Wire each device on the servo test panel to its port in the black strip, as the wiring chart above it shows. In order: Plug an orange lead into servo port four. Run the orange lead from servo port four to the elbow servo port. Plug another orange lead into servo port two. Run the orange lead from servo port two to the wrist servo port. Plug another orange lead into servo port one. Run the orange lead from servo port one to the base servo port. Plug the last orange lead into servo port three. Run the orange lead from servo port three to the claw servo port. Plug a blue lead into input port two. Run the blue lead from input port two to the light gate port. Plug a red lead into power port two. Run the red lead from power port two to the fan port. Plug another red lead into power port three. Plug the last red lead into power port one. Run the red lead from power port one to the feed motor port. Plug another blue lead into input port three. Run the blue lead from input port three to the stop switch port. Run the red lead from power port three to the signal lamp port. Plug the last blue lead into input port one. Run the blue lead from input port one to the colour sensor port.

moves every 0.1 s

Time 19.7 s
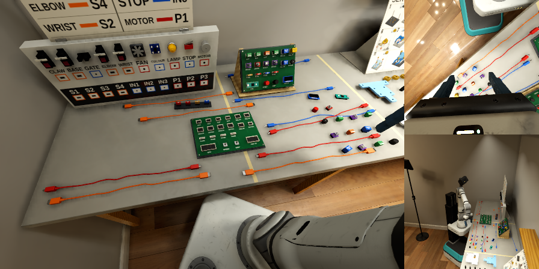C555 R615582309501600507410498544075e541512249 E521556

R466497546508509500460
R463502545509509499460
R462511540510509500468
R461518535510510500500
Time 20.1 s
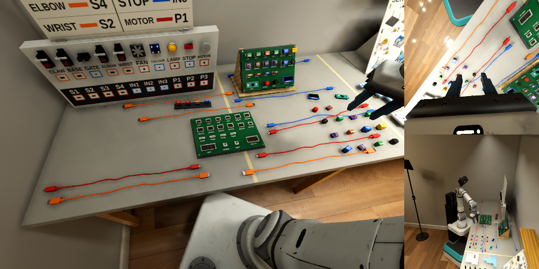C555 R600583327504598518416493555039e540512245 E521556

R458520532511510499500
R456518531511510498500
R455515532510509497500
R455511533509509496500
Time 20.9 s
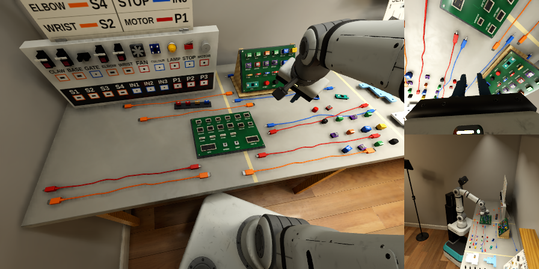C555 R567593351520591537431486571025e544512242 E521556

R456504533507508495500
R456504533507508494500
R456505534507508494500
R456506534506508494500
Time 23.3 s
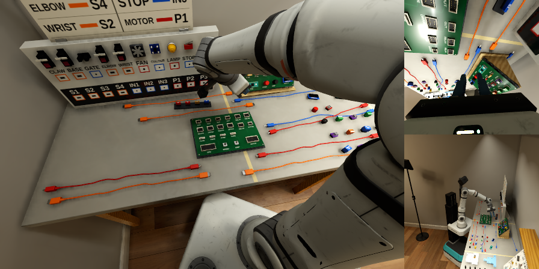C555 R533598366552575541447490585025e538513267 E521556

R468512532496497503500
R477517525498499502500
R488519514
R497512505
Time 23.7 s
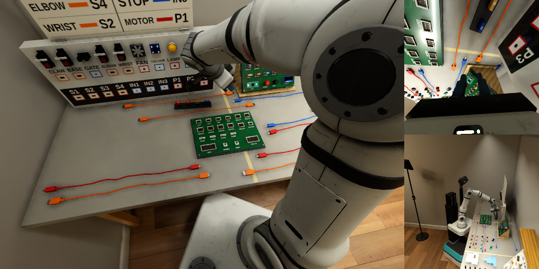C555 R524604376549578539446492584025e532516279 E521556

R499505501500499500500
hold
hold
hold
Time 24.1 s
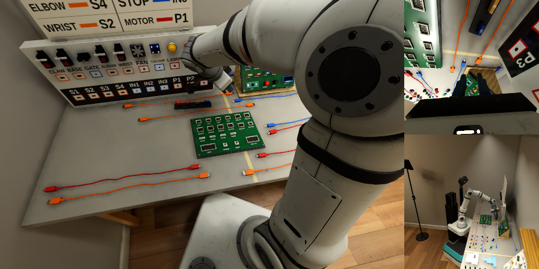C555 R523605376548578539445492583025e532516280 E521556

R507503511503500500523
R513509522505499501500
R513520525502498501500
R508528520498498501500
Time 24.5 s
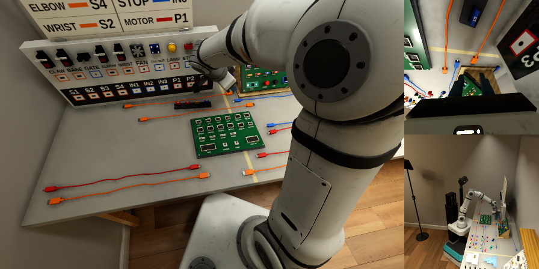C555 R527609383547577542445489583036e532518284 E521556

R503531513497499500500
R501530506498500500500
R500521501
R500513500
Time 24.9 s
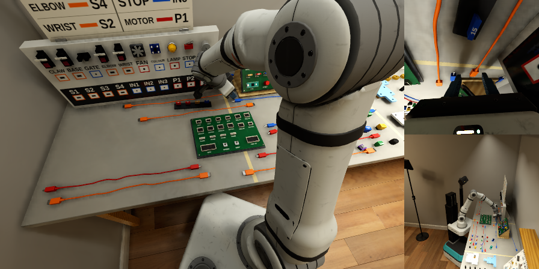C555 R528621386547579540444491583048e529521292 E521556

R500505500
hold
hold
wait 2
R498501499
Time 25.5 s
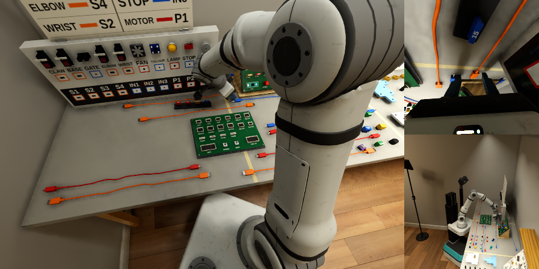C555 R528622386547579540444491582048e529521293 E521556

R497502499
hold
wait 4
R500499500
R501498501
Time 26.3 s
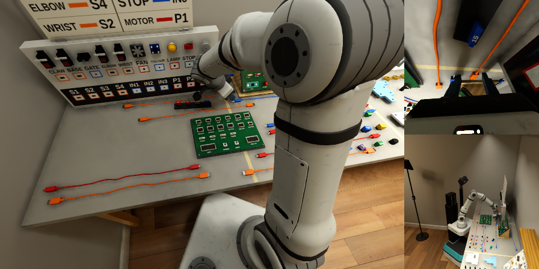C555 R527623386547579540444491582048e529522293 E521556

R502499502
R503501501
R501502501
hold
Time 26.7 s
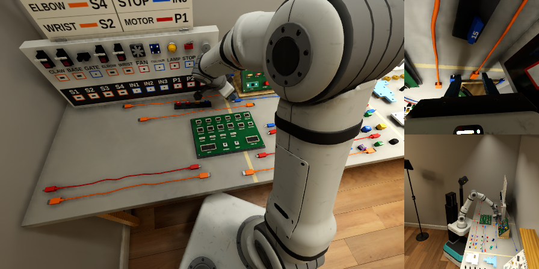C555 R528623386547579540444491582048e529522293 E521556

hold
R500501500500499500460
R500501500500499500460
R500500500500500500460
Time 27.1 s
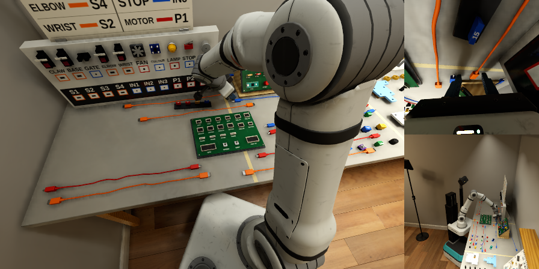C555 R528623387547579540444491582042e529522293 E521556

R500500500500500500460
R500500500500500500463
hold
hold
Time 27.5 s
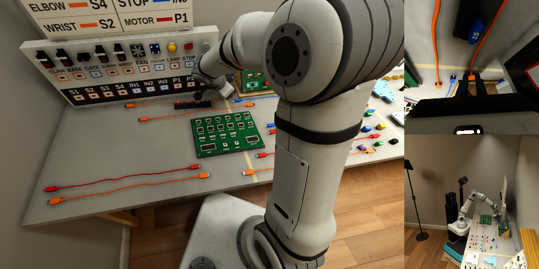C555 R528623386547579540444491582015e529522293 E521556

hold
hold
hold
R502488498
R504474494500501501500
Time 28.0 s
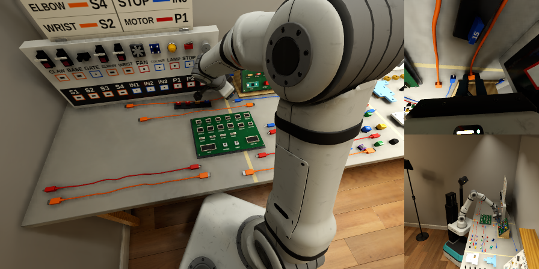C555 R528621386547579540444492582015e529521292 E521556

R508457489501503501500
R510449487502505501500
R512444488502506500500
R513443491501506499500
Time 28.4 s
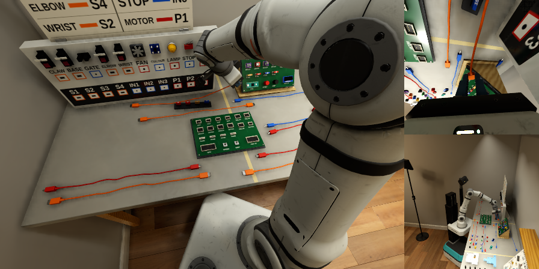C555 R532602382548578539448489585015e534516280 E521556

R511442497501504498500
R508442502500502497500
R502442504499500497500
R495443504499498496500
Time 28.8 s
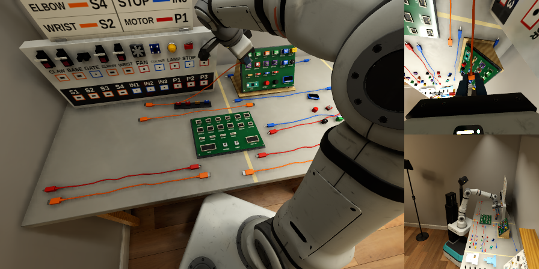C555 R535578382551577538451490587015e537514274 E521556

R484446502499496496500
R474450499498494496500
R464457496498493496500
R457462494498492496500
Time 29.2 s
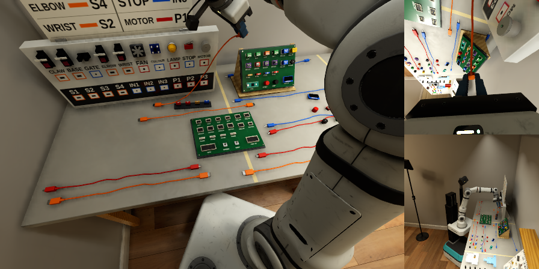C555 R525557381553575540444495583015e535514274 E521556

R452467493499492496500
R450471492500491496500
R448475491502491496500
R447477491503491495500
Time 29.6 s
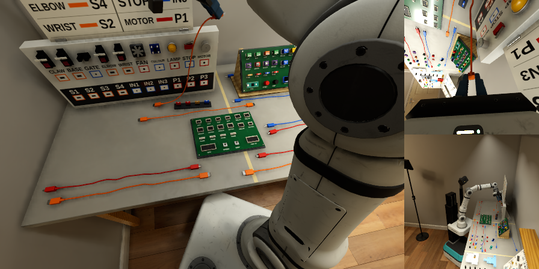C555 R505545378551572546434499575015e528516276 E521556

R446479492503491495500
R446480492503491496500
R446479493504490496500
R447477495505489496500
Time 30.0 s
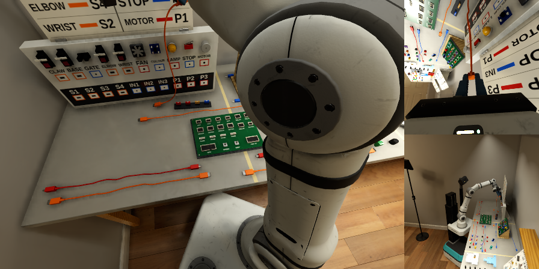C555 R483536375549566556425500566015e518519279 E521556

R448474499505487496500
R451472501505487496500
R457473503505487497500
R464477504505489498500
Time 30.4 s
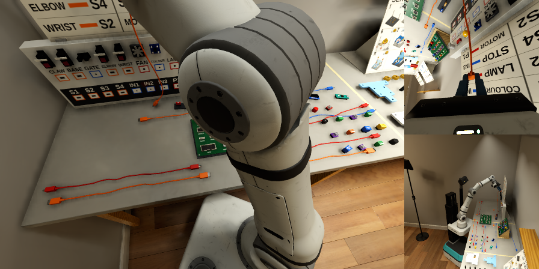C555 R464526374543561567415501553015e507524282 E521556

R480485503503493499500
hold
hold
hold
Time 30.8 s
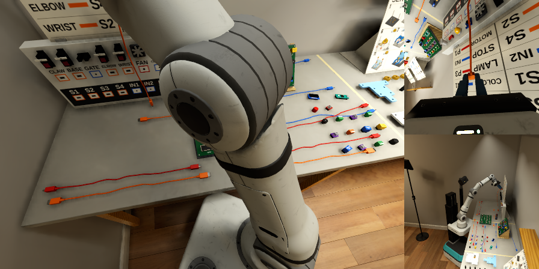C555 R457521375537558573411500546015e503526283 E521556

R500500500
hold
hold
R501481497500496500500
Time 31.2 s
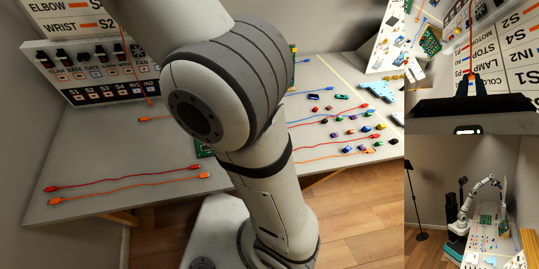C555 R457521375538558573411500546015e504526283 E521556

R502463494500492500500
R503457491500490500500
R503465492500490500500
R503474492501490500500
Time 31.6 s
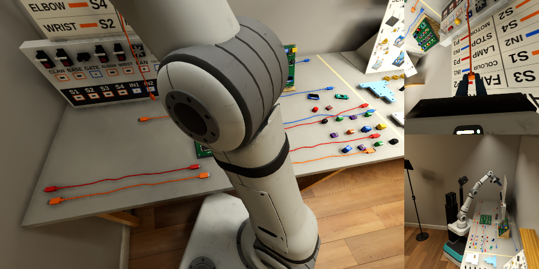C555 R458507373528558576406500534015e503526283 E521556

R505480490501489500500
R506487487500486500500
R507493485500483500500
R510496483500481500500
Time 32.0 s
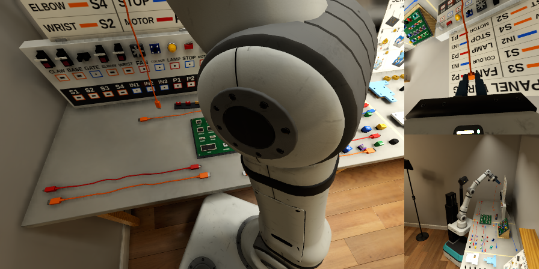C555 R460501368513557581401500516015e515519275 E521556

R510498482500481500500
R510500482500481500500
R509500481500480500500
R509499480500480500500
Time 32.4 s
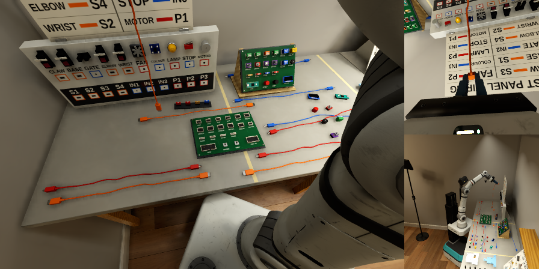C555 R464501360491557582401500488015e533513262 E521556

R509499480499480500500
R508500479499480500500
R507499479500480500500
R505499478500480500500
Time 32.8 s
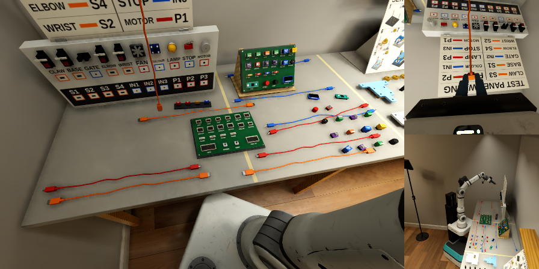C555 R467501352468557576408500461015e546511252 E521556

R503500478500480500500
R503500477500480500500
R502500476500480500500
R500500476500480500500
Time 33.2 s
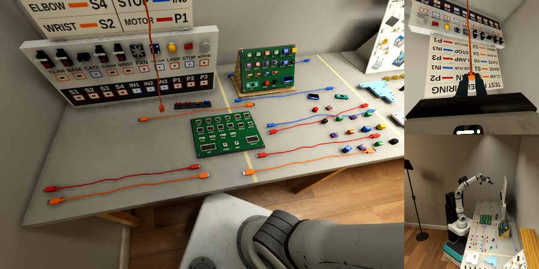C555 R468501342448557564423500437015e553512244 E521556

R499500476500480499500
R499500476500480499500
R498500475499480500500
R498500475499480500500
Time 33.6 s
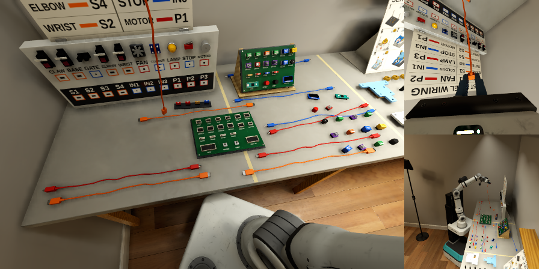C555 R468501332432557547443500418015e555513239 E521556

R499500474500481500500
R500503476500481499500
R501505477500483500500
R501510482500485500500
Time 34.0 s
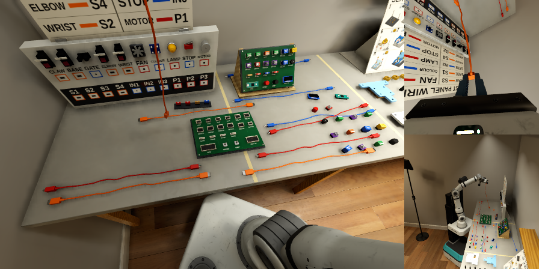C555 R468502322423557527467500406015e555513236 E521556

R502515484500487500500
R502524486500489499500
R502531487499490499500
R501538487499491499500
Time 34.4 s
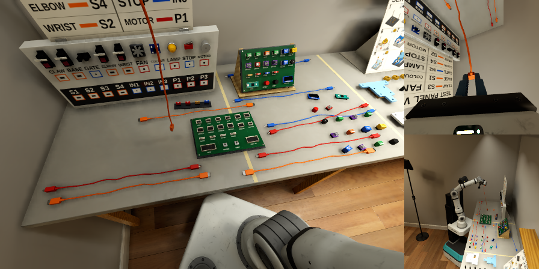C555 R469511316419557514483500402015e556514232 E521556

R496540489500492499500
R477533492500495497500
R456522496499499494500
R444516499499502492500
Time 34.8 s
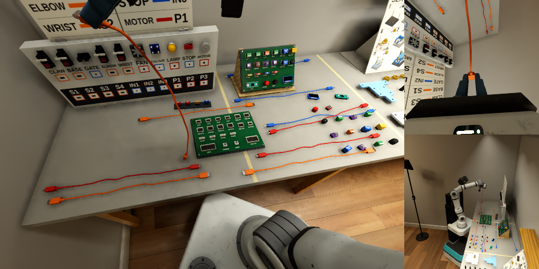C555 R460524313421561508490500401015e558514235 E521556

R442514499499503492500
R443512498499503492500
R443513500498504491500
R445517503498506490500
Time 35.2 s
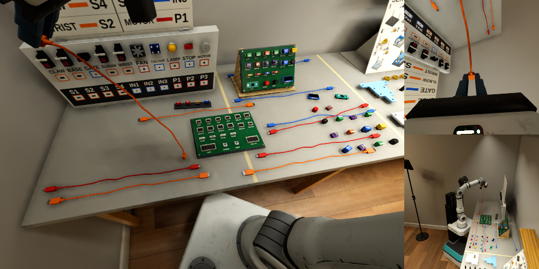C555 R440529312429569510486500401015e548512250 E521556

R447521507498508491500
R453528515498512492500
R459533522498516493500
R467537527498518494500
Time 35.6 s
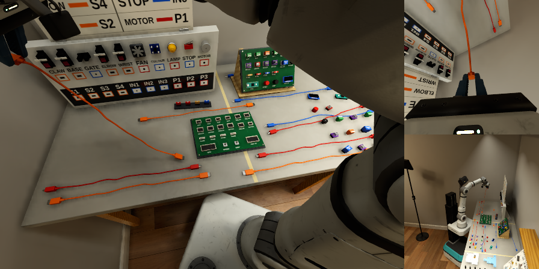C555 R417541318442579518470500405015e530513261 E521556

R474538529498519496500
R481539531499520497500
R486538532499521498500
R489538532499521498500
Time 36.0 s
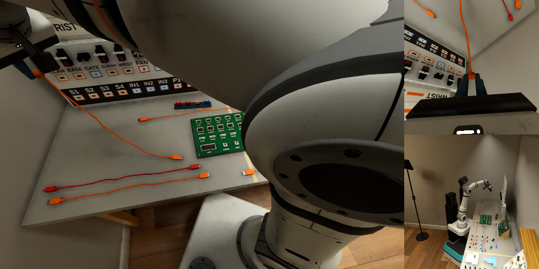C555 R408557330453583531444500417015e517517268 E521556

R491538532499520499500
R494539531499520499500
R497540531499520499500
R501541531499520500500
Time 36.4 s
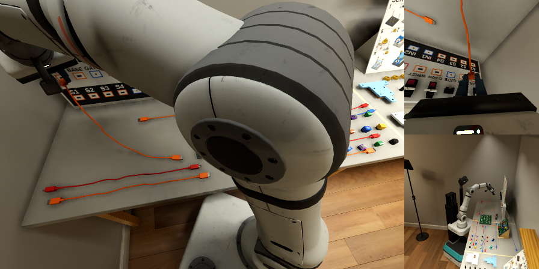C555 R406573343466584541423500436015e507522274 E521556

R506542530499520501500
R513542528500519502500
R520543526501519502500
R528543524502517502500
